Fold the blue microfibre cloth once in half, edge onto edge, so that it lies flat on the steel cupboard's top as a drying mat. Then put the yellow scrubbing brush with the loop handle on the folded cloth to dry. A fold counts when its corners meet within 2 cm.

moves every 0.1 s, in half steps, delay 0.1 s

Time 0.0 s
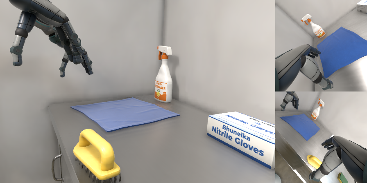C512 R452512362500600499575500566093t515490622i521603619m504605623r487605619l472601598e466482265 L441531454500600500425500434093t515510622i521397619m504395623r487394619l472398598e388440373

hold
R500506500 L500506500
R500518500e500518500 L500518500e500518500
R500534500e500536500 L500536500e500536500
R500548500e500546500 L500548500e500544503
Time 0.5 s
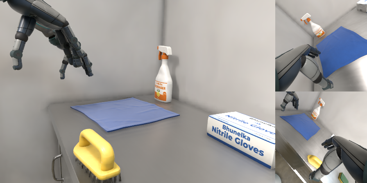C512 R451517362500600499575500566093t515490622i521603619m504605623r487605619l472601598e466486265 L441535453500600500425500434093t515510622i521397619m504395623r487394619l472398598e388444374

R501552501e501546499 L501552501e499542507
R501548501e500544500 L500548500e499542504
R500544500e500544500 L500544500e500542500
R499536499e500540500 L500534500e500542494
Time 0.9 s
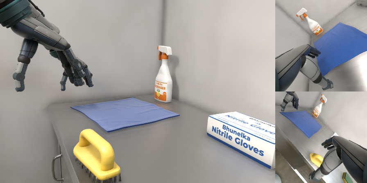C512 R452526362500600499575500566093t515490622i521603619m504605623r487605619l472601598e466493265 L441545454500600500425500434093t515510622i521397619m504395623r487394619l472398598e388451375

R499522499e497530500 L500520500e501538487
R500506500
L500500500
hold
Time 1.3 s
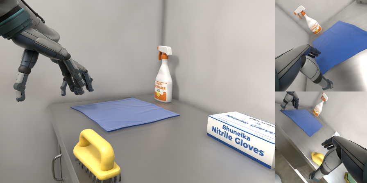C512 R452530362500600499575500566093t515490622i521603619m504605623r487605619l472601598e466499265 L441548454500600500425500434093t515510622i521397619m504395623r487394619l472398598e388458373

hold
hold
R514512528500502500500t500503501i500498501m500499500r500497500l500498501 L496502507500502500500t500497500i500501500m500501500r500504500l500502501
R526524559t500512502i500495502m500497501r500494500l500496502 L493502516t500488502i500506502m500503501r500506500l500504502
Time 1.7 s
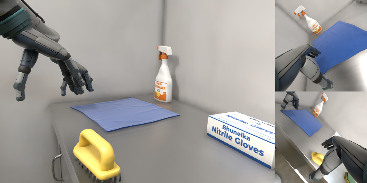C512 R452530362500600500575500566093t515490622i521603619m504605623r487605619l472601598e466499265 L441549454500600500425500434093t515510622i521397619m504395623r487395619l472399598e388458373

R533532583500504500500t500504500m500495500r500495500l500497502 L493504524500504500500t500495500i500504501m500505500l500503502
R539536594t500507499i500491502m500490500r500491500l500494503 L492506526t500491500i500508503m500510500r500509500l500506503
R540538596501504499500t500505498i500496501m500490499r500496500 L490504524500504500500t500494499i500508502m500510500r500505500l500505503
R540536596503506500500t500509499i500491502m500489500r500491500l501493503e509518585 L490502524500506500500t500495500i500501500m500499500r500502500l500502501
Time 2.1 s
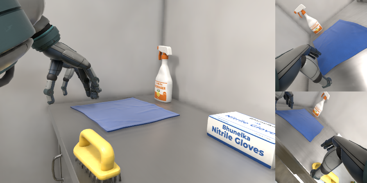C512 R459537380500600499577501564083t515499622i521595621m504597623r488597620l472596601e469499279 L439550458500600500423500436082t515500623i521404621m504403623r488404620l472404601e387457378

R540536596503506500500t500505500i500491502m500499500r500493500l501494503e505524586 L490502524t501483499i500507501m500503500r500504500l500503501
R542538597501504499500t500509500i500484501m500499500r500489500l501492503e499524583 L490504524500504500500t500492500i500508501m500510500r500510500l500507503
R540538593501504499500t500502500i500494500m500495500r500497500l500499500 L492504523500504500500t500494499i500511501m500510499r500511500l500509503
R536534586501504499500t500508500i500498500m500489500r500496500l500496501 L493504518500504500500t499498500i500510501m500511500r500511500
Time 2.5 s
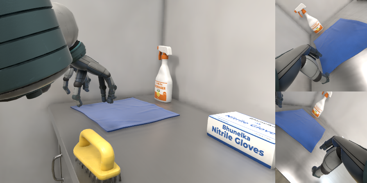C512 R469546403500600499579501561062t515509622i521581623m504591623r488586620l473587605e469504302 L437550464500600500421500439060t516488622i521414623m504412623r488413620l472412604e385456386

R530528575503504500500i500501500m500497500r500496500l500496501 L492504517t500501500i500505501m500499500r500505500l501505502
R527524561503504500500t500509500i500493500m500499500r500494500l500494502 L493502516500502500500t500490499i500509500m500502500r500504500l500504501
R516514535t500499500i500497500m500496500r500497500l500501500 Lt500501500i500501500m500504500l501500500
Rt500501500m500495500r500498500l500499500 L500500503t499500500i500498500m500505500l500502500
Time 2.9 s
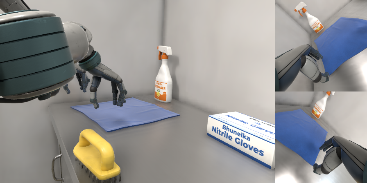C512 R475551415499600499581501559053t515515622i521579623m504586623r488582620l472583606e467507312 L436551467500600500420500441050t515484622i521422623m504414623r488419620l472417606e384456390

Rm500495500l500498500 Lt500503500i500499500m500501500
Rt501508499i500495500m500499500 Lt501489498i500507499m500502499
Rt500501500i500501500m500499500l500499500 Lt500499500i500498500m500502500l500499500
R501506501t500507499i500496500m500497500 L500506500i500498500m500502500l500500501e507502501
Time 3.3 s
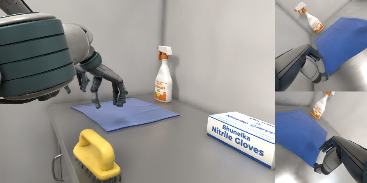C512 R475551416500600500581500559047t515517622i521577623m504581623r488581620l472582606e466508313 L436551467500600500420500441045t515481621i521424623m504419623r488420620l473418606e384456390

R501534501t499497501i500503500m500499500l501498501 L503534500i500496500l500502501e519506515
R500564500t500497500 L506564500l500501500e527512532
R500574503 L507574501e523516542
R501564504t500498500l499501500 L506566503e506512548
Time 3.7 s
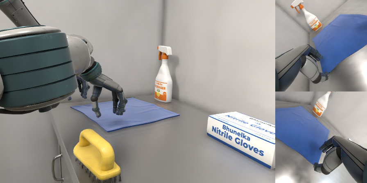C512 R475560416500600500581500559048t515516622i521579623m504580623r488581620l473580607e467511313 L437560467500600500420500441050t515485622i521420623m504420623r488420620l473419606e388457394

R499550501 L500550500e493508547
R499534499 L499534499500500500500e489504537
R499518499l500501500 L499518499
hold
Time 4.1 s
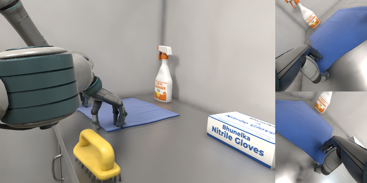C512 R474569416500600501580500559050t515515622i521580623m504580623r488581620l472581607e468516314 L437568468501600501420501440050t515485622i521420623m504420623r488420620l473418606e388459403

hold
R501508501
R501508501t500505500i500497500m500495500r500495500l500496501 L500514500t500495500i500503500m500504501r500505500l500504501
R509508506 L504512504m500504500
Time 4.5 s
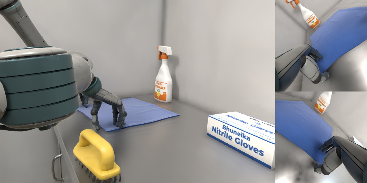C512 R474569416501600501580499559049t515516622i521580623m504580623r488580620l472581607e468517314 L437568468501600501420502440050t515485622i521420623m504420623r488420620l473419606e387459403

R513508510t500509500i500491500r500495500l500495501 L510508507t500490500i500509500m500510500r500505500l500509502
R513508510t500502500i500495500m500495500r500494500l500495501 L511508508t500497499i500500499m500501500l500503501
R511508508t500506500i500493500m500491501r500494500l500494501 L511508508t501486496i500505499m500503499r500503500l500503500
R511508508t500508500i500493500m500497501r500494500l500495500 L510508507t503474491i500512498m500507498r500506500l500503500
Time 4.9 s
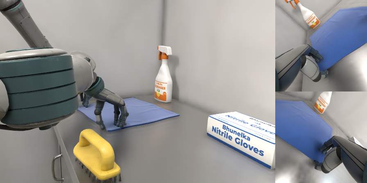C512 R477569417500600501581499559034t515522622i521571623m504570622r488572620l472574608e468517315 L439568469501600500420501440035t515476621i521426622m504427622r488426620l473425608e389460403

R511508508t500509500i500491500m500492501r500489500l500490500 L511508508t503469488i499516497m500509498
R511508508t500510499m500496500r500494500l500490500 L510506510t503478491i499514497m500508499r500504500l500504500
R510508507t500505500i500494499m500497501r500493500l501495500 L509504508t501489496i500511498m500507500r500504500l500505500
R509504506t500504500i500496499m500497501r500493499l501494500 L507502507i500510498m500505500r500504500l500505500
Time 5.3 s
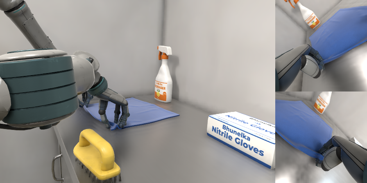C512 R479569419500600501581499559015t515531622i521562623m504562622r488564620l472564608e467517316 L441568470500600500420500440000t518452613i520437621m504436620r488432620l473429608e391461404

R506502506t500504500i500496499m500498501l500494500 L506500506t501492497i500511497m500505499r500505500l500505500
R504502504t500504500i500499500m500498501r500494500l500494500 L504500504t501490496i499513497m500506499r500505500l500505500
Rt500505500i500501500m500497501r500496500l500493499 Lt501489496r500504500l500504500
Rt500506499i500501500r500496500l500494499 Li500514496m500505499r500503500l500504500
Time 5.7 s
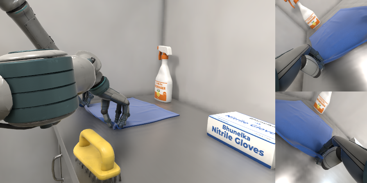C512 R480569420500600500581500559008t515535622i521559622m504557622r488557619l472558608e467517317 L442568471500600500420500440000t518451614i520438622m504440621r488437620l473435608e392461404

Rt500506499i500497499m500497500r500495500 Lt501487494i500516495m500506498r500504500l500504500
Rt500507499m500495500r500495500l500496499
Ri500501500r500495500l500497499 Li499517495m501506498l500502500
Rt500503499m499500500r500496500 Lt501487493
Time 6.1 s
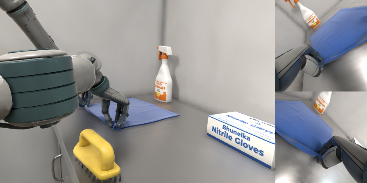C512 R480568420500600500581500559004t515537623i521558622m504554623r488551619l472552606e467517317 L442568471500600500420500440000t518451615i521437622m504442621r488442620l473440608e392461404

Rm500501500 Li499518495m501506498r500501500l500501500
R500504500 Lt501486493r500502500l500502500
R503502500t500508497i500503500m500498499r500506500l500504501 Lm500506498
Rt502520492i499497499m500494498l501506502 Lt501485492i500519494m500507498
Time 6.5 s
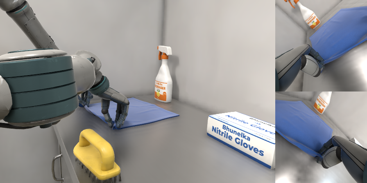C512 R479568420500600500580500559005t516537623i521560622m504555623r488548620l472550606e467517317 L442567471500600500420500440000t518451615i520437623m504443621r488443620l473441608e392461404

Rt503530485i499490497m501491496 Lr500501500l500501500
Rt504532481i499486496m501490495 Lt501485492r500501500l500501500
Rt504530482 Lt501484492i498520494m500507497r500502500l500502500
R500502500t503529483i500488496 Lt500485492
R500496500t502523488i500492497m500492496 L500498500t499490496i498516495m500504498
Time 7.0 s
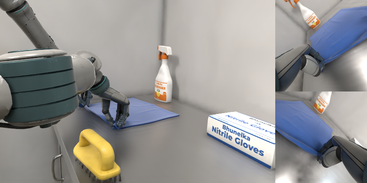C512 R480568420500600500580500559000t516542621i520560622m504555623r488554620l473556607e467517317 L442567471500600500420500440000t518450616i521437623m504445621r488445620l473443607e392461403

R501490501t501519491i500494498m500493497l500499500 L500490500t499495498i500513496m501503499
R501478501t501515493i500496499e500496497 L501478501t499498500i500511497m501502500
R501468501t500512495i500497500m501494498 L503466503t499500501i500510498m501501500
R503474500t500511496i500497500 L503472503t498501501i499509498
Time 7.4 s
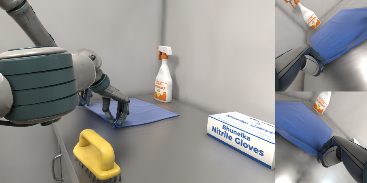C512 R480566420500600500581500559001t516543621i521561622m503555623r488554620l473556607e467516317 L442565471500600500420500440000t518451617i521437623m504445622r488446620l473444607e393461401

Rt500510496i500498499m501495498 Lt498501501i500508498
Rr500499500 Lr500501500l500501500
Ri500497499m500494498r500498500l500499500 Li500505499
Rt499509496 Lt499498500
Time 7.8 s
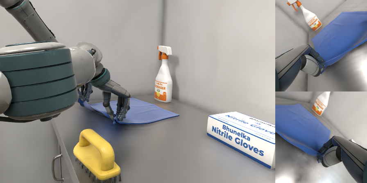C512 R480563420500600500581500559001t517542622i521562622m504556624r488554620l473555607e467515317 L443562472500600500420500441000t517455619i521441622m505445622r488446620l473444607e393460399

Ri500497500 Lr500501500
Rt499508497 Li500504499
Rm501495498 Ll500501500
R500498500 L500498500
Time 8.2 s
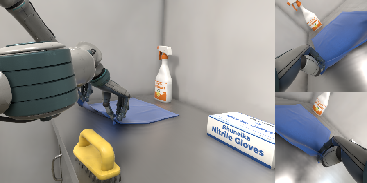C512 R480563420500600500581500559001t517542622i521562623m503555624r488552620l473554607e466515317 L443562472500600500420500441000t516456620i521442622m505445622r488447620l473445607e393460399

R499476499 L499476499
R497448497 L497448497
R494424494 L494424494e502494443
R490412493500498500500 L490412493r500501500e498494439
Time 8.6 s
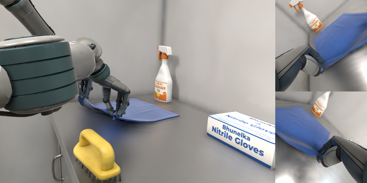C512 R480558420500600500581500559001t517542622i521561623m503555624r488552620l473554607e466512317 L443556471500600500420500441000t516456620i521442622m505445622r488447620l473446607e393459395

R486410489 L487408490e490492442
R480414486 L482414487e484492448
R473428482 L473430482e480494452
R469446478 L469446478
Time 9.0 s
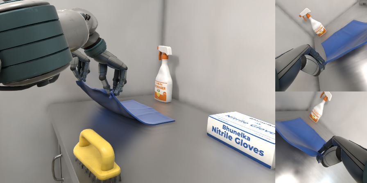C512 R476537417500600500580500560001t517542622i521562623m503555624r488552620l473554607e464500315 L439535469500600500420500441000t516456620i521442622m505445621r488448620l473446607e390458380

R480470483 L479470485
R493490493
hold
hold
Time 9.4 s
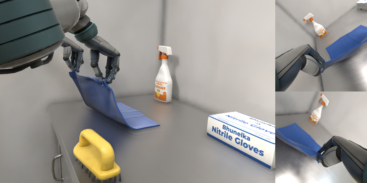C512 R472531414500600500580500560001t517542622i521562623m503555624r488552620l473554607e463498313 L435530466500600500420500440000t516456620i521442622m505445621r488448620l473446607e388457376

hold
hold
L499498499
R500500500
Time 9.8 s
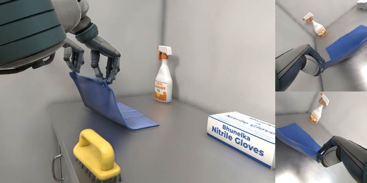C512 R472531414500600500580500560001t517542622i521562623m503555624r488552620l473554607e463498313 L435530466500600500420500441000t516456620i521442622m505445621r488448620l473446607e388457376

L500500500
hold
hold
hold
hold
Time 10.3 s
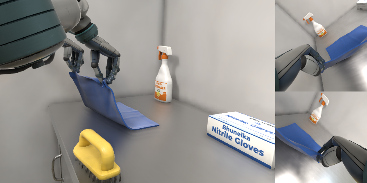C512 R472531414500600500580500560001t517542622i521562623m503555624r488552620l473554607e463498313 L435530466500600500420500441000t516456620i521442622m505445621r488448620l473446607e388457376

hold
R510510501500504500500 L524510507500502500500
R523520503500508500500 L548520517500506500500
R533528504500510500500 L568528525500510500500
R535532507500510500500 L578534529500510500500e541516552
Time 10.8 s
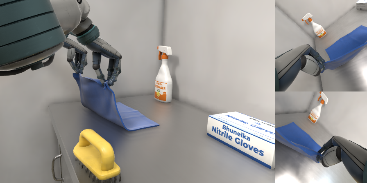C512 R475533414500600500582500557002t517542622i521562623m503555624r488552620l473554607e463499313 L440532467500600500418500442000t516456620i521442622m505445621r488448620l473446607e390458380

R533534504500510500500 L578536526501510499500e546522551
R528532503500508500500 L571534525501508499500
R524528501500508500500 L561530521501508499500
R520524503500506500500 L548526517501506499500
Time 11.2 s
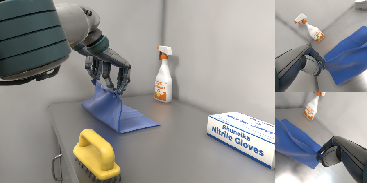C512 R482541415500600500586500551002t517542622i521562623m503555624r488552620l473554607e464503315 L458540474499600500414499449000t516456620i521442622m505445621r488448620l473446607e401463393

R513514501 L527516510501504499500
R504504499501502499500 L510504504
hold
R499498499
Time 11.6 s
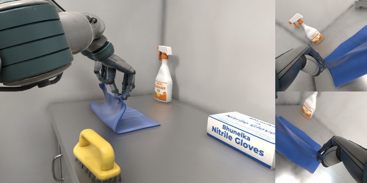C512 R484544416500600500587500549002t517542622i521562623m503555624r488552620l473554607e465504315 L463543476500600500413500451000t516456620i521442622m505445621r488448620l473446607e402465396

hold
hold
R501500501
R501500501 L501500501
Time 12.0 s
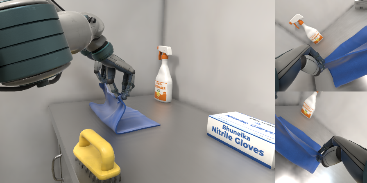C512 R484543416500600500587500549002t517542622i521562623m503555624r488552620l473554607e465504315 L463543476500600500413500451000t516456620i521442622m505445621r488448620l473446607e402465396

hold
L500502500
hold
hold
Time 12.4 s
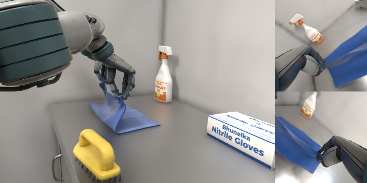C512 R485543416500600500587500549002t517542622i521562623m503555624r488552620l473554607e464504315 L463543476500600500413500451000t516456620i521442622m505445621r488448620l473446607e402465396

hold
R499494499500498500500 L486480492500498500500
R497488497500496500500 L472464483500496500500
R497484497500496500500 L464456479500496500500
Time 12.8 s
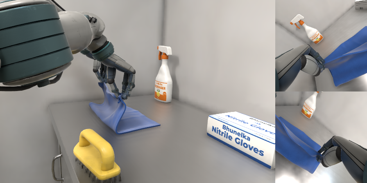C512 R485542416500600500587500550002t517542622i521562623m503555624r488552620l473554607e465503315 L460539474500600500414500450000t516456620i521442622m505445621r488448620l473446607e400463392

R499484499 L463462478e480486466
R501492501 L466484480e483490472
R504500504 L474506486e487492485
R506510506 L489524494e494498500
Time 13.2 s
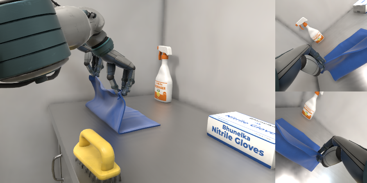C512 R485540415500600500586500551002t517542622i521562623m503555624r488552620l473554607e464503315 L454535470500600501414500449000t516456620i521442622m505445621r488448620l473446607e397460387

R509516506 L501534501e504504513
R513518507 L514536508e514508523
R516520507 L526536514e521512527
R516522510 L530532518e523516528
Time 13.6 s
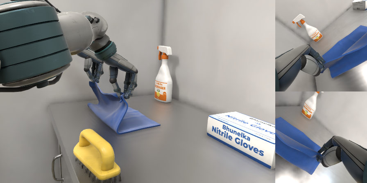C512 R487544417500600500586500551002t517542622i521562623m503555624r488552620l473554607e464505316 L455543471500600500414500449000t516456620i521442622m505445621r488448620l473446607e398462391

R516522510 L530528518e523518528
R514516508 L527524515e521516524
R511514506 L523520514
R507508504 L514512508
